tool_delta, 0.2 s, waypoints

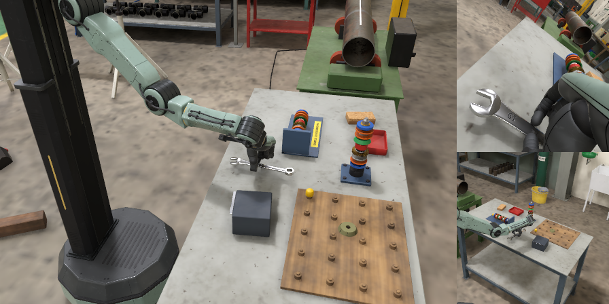R 87 872 1196, 2 100 4, 38 -4 92, 6, tips 22 37 130, 24 70 131, 8 54 76, -13 52 68. Base. Camera 894, -1 56 83, 100 2 0

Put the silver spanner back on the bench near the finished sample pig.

R500500500500500500494t501507497i501492496m500500501r500499501 B499500500
